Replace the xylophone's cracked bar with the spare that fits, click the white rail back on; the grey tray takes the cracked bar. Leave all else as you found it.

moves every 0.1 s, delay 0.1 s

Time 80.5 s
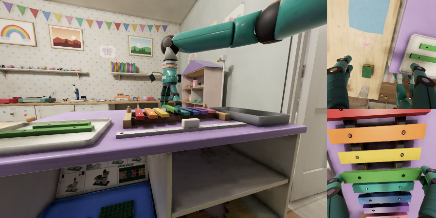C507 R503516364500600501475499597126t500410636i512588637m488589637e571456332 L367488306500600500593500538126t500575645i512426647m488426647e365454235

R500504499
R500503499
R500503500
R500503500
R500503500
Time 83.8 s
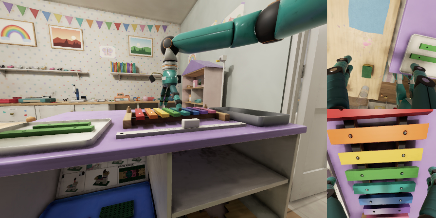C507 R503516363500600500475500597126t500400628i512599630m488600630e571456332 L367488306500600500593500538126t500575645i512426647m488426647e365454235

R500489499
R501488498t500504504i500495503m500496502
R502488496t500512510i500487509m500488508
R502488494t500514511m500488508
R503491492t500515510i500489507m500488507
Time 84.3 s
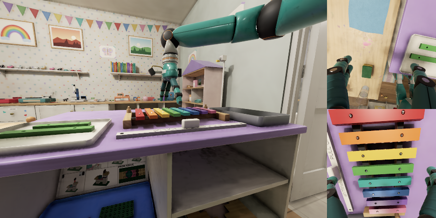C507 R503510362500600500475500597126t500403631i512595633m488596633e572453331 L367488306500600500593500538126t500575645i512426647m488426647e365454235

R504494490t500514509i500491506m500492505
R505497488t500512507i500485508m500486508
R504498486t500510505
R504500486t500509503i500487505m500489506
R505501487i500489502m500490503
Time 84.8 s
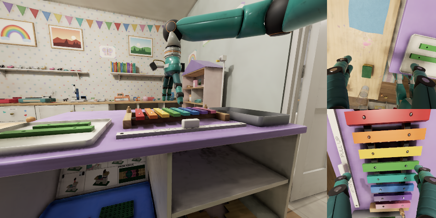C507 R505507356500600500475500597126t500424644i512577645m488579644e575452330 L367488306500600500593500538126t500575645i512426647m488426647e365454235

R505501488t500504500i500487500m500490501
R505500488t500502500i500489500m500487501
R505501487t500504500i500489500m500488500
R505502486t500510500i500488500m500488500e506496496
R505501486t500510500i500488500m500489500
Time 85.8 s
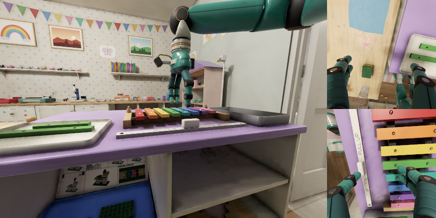C507 R510508342500600501475500597080t500445645i512542647m488545647e584450326 L367488306500600500593500538126t500575645i512426647m488426647e365454235

R504499487t500510500i500488500m500488500
R505500488t500510500i500495500m500489500
R505501488t500510500i500495500m500495500
R504501488t500511500m500495500
R504501488t500512500
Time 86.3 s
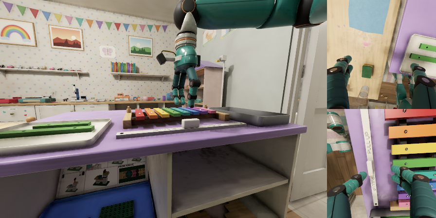C507 R513508335500600501475500597052t500459646i512529647m488529647e587450324 L367488306500600500593500538126t500575645i512426647m488426647e365454235

R505502488t500502499i500497499m500496499
R505504488t500509498i500491498m500491498
R504507490t500502500i500499500m500499500
R502509493t500509499i500495499m500495499
R500510496t500501501i500504501m500504501
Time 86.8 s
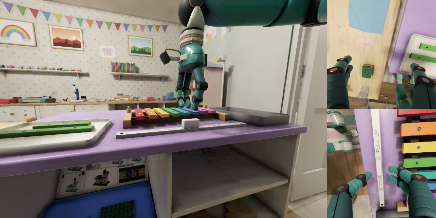C507 R515509329500600500475500597034t500471645i512522646m488522646e590450322 L367488306500600500593500538126t500575645i512426647m488426647e365454235

R500510499
R500509500
R501508500
R500506500
R500504500i500501500m500501500
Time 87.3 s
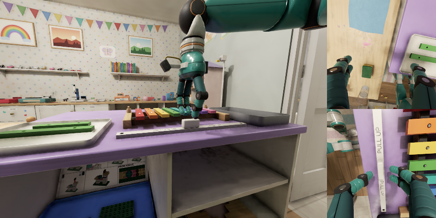C507 R515514328500600500475500597036t500473645i512526647m488526647e590452323 L367488306500600500593500538126t500575645i512426647m488426647e365454235

R499502500
hold
hold
hold
R500502500
R500504500t500501500i500499500
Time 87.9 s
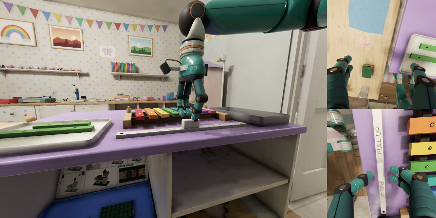C507 R515516328500600500475500597037t500472645i512526647m488527647e590452323 L367488306500600500593500538126t500575645i512426647m488426647e365454235

R501505500t500504499i500497499m500497499
R501506500t500502500i500498500m500498500e500497499
R500506500t500504499i500497499m500497499e499498500
R500506500t500501500i500498500m500498500
R500507499t500503500i500498500m500498500
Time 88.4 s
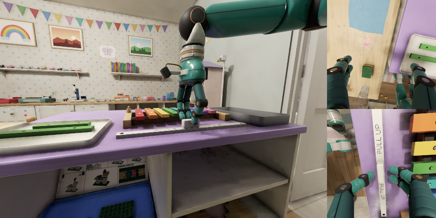C507 R515518328500600500475500597032t500475645i512524646m488525646e590452323 L367488306500600500593500538126t500575645i512426647m488426647e365454235

R501506499t500501501
R500504500t500503500i500498500m500498500
R500503500t500499500i500499500m500499500
Rt500499500
hold
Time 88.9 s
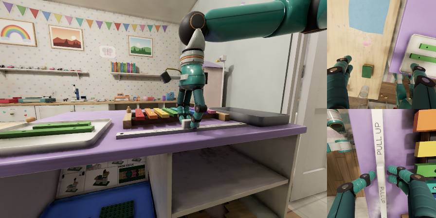C507 R515521328500600500475500597027t500478645i512522646m488522646e590454323 L367488306500600500593500538126t500575645i512426647m488426647e365454235

Rt500504500i500497500m500497500
Ri500496500
Rt500505500m500496500
Rt500504500i500496500m500496500
Rt500504500i500496500
Rt500504500m500496500
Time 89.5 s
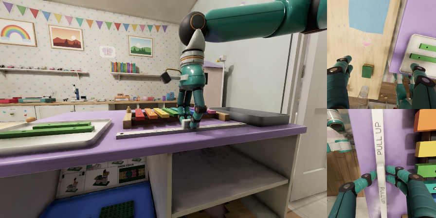C507 R515521328500600500475500597019t500482645i512518646m488518646e590454323 L367488306500600500593500538126t500575645i512426647m488426647e365454235

Rt500505500i500496500m500496500
Rt500499500i500496500
Rt500501500i500501500m500501500
Rt500510496i500494498m500494498
Rt500520491i500488495m500488495
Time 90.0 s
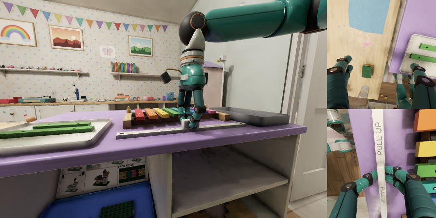C507 R515521328500600500475500597014t500484646i512515647m488515646e590454323 L367488306500600500593500538126t500575645i512426647m488426647e365454235

Rt500525487i500481492m500481492
hold
Ri500480491m500480491
Rm500481492
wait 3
R500499500
R500497500
R501493500
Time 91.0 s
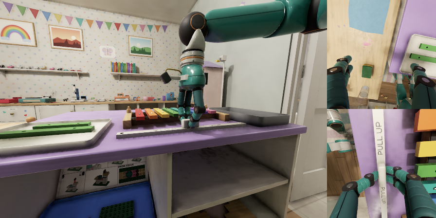C507 R515521328500600500475500597009t500487644i512514646m488515646e590454323 L367488306500600500593500538126t500575645i512426647m488426647e365454235

R501490500
R500488500
R499486500
R500484500
R501483501
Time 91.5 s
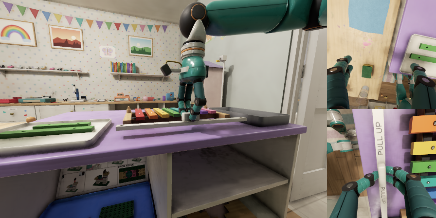C507 R516517328500600500475500597009t500487644i512514646m488515646e590452323 L367488306500600500593500538126t500575645i512426647m488426647e365454235

R500482501
R500481502
R499482505
R498485509
R497490514
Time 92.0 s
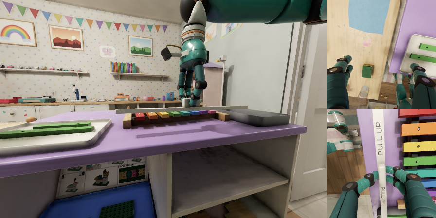C507 R516506329500600500475500597009t500488644i512514646m488515646e590449322 L367488306500600500593500538126t500575645i512426647m488426647e365454235

R496494518
R495498519
R495500520
R496501520e491499504
R495501519e491499504
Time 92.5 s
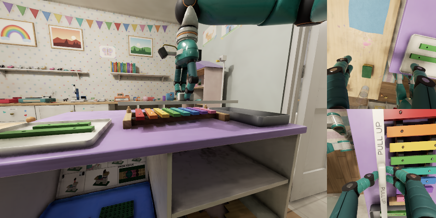C507 R513503338500600500475500597009t500488644i512514646m488515646e587449324 L367488306500600500593500538126t500575645i512426647m488426647e365454235

R494499519e492499504
R495499519
R495499519t500521489
R495500519
R496499519
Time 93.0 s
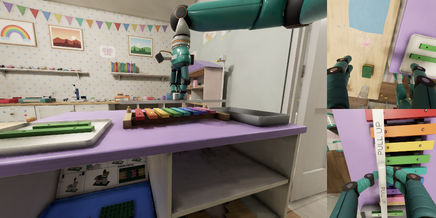C507 R511503349500600500475500597009t500487644i512514646m488515646e582449326 L367488306500600500593500538126t500575645i512426647m488426647e365454235

R496498518
R496499518
R496500519
R496501520
R496500520
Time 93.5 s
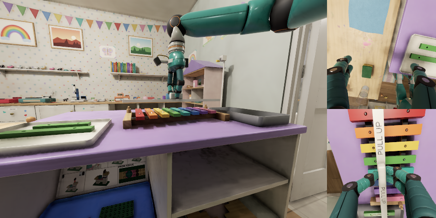C507 R509503359500600500475500597009t500487645i512514646m488514646e577451329 L367488306500600500593500538126t500575645i512426647m488426647e365454235

R496500518
R496501518
R496501518
R496500517
R496501515
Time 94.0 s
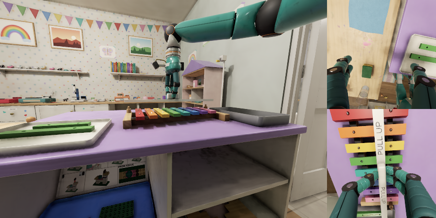C507 R506503370500600500475500597009t500487645i512514646m488514646e570452331 L367488306500600500593500538126t500575645i512426647m488426647e365454235

R497503514e490499502
R498505510
R498506505
R499506501
R500504500
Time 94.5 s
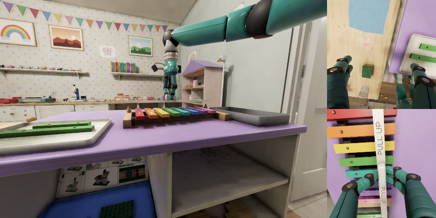C507 R505505376500600500475500597009t500487645i512514646m488514646e566453333 L367488306500600500593500538126t500575645i512426647m488426647e365454235

hold
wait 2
R500500500
R500501500
R500502500
R500503500
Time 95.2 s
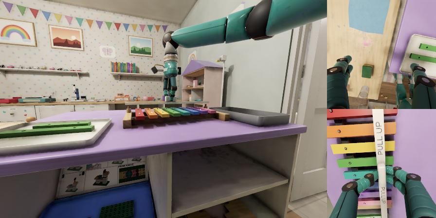C507 R505506376500600500475500597009t500487645i512514646m488514646e566453333 L367487306500600500593500538126t500575645i512426647m488426647e365454235

R500503500
R500503500
R500503500
R500503499
R500503499
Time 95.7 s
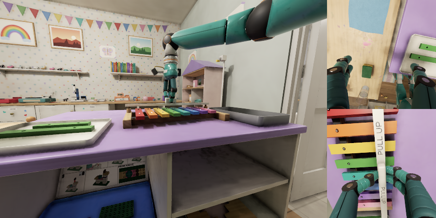C507 R505508376500600500475500597009t500487645i512514646m488514646e566454333 L367488306500600500593500538126t500575645i512426647m488426647e365454235

R500503500
R500503500
R500503500
R500503500
R500502499
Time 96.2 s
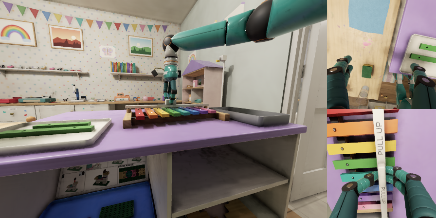C507 R505510376500600500475500597009t500487645i512514646m488514646e567455333 L367487306500600500593500538126t500575645i512426647m488426647e365454235

R500502499
R500502500
hold
R500502500
hold
hold
hold
hold
R500502500
R500503500
hold
R500504500
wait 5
R500505500
R500506499
R500507499
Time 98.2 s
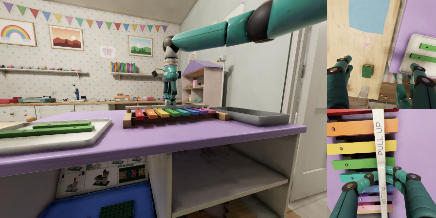C507 R505510376500600501475499597009t500487645i512514646m488514646e567455333 L367487306500600500593500538126t500575645i512426647m488426647e365454235

R500508499
hold
R500509500t500521490i500480491m500481492
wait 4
R500508500
R499507500
R499506500
R499505500
R499504500
R499502500
R500501500
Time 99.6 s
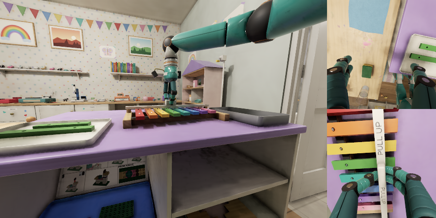C507 R505510376500600501475499597009t500487645i512514646m488514646e567455333 L367487306500600500593500538126t500575645i512426647m488426647e365454235

hold
R499500499
R499499499
hold
hold
hold
R500499499
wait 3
R500498500
hold
hold
R500498500
hold
hold
R500499500
R500501499
R500501500
Rt500517492i500485494m500486494
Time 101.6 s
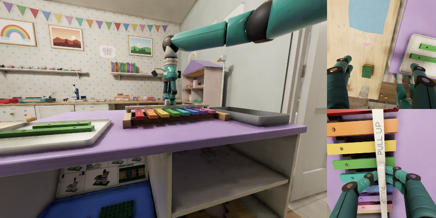C507 R505510376500600500475500597010t500487645i512514646m488514646e567455333 L367487306500600500593500538126t500575645i512426647m488426647e365454235

R500501500t500506498i500495498m500495498
Rt500499500i500501500m500501500
Rt500498500i500502500m500502500
Rt500497500i500503500m500503500
Rt500496500i500504500m500504500
R500501500t500486499i500513500m500512500
Rt500488500i500511501
Rm500508501
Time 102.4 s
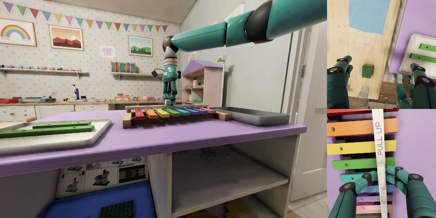C507 R505511376500600500475500597022t500480645i512520646m488520646e567455333 L367488306500600500593500538126t500575645i512426647m488426647e365454235

hold
hold
hold
R500499500t500492500i500508500m500508500
R500497500t500484500i500517500m500517500
R500494500t500476500i500524500m500524500
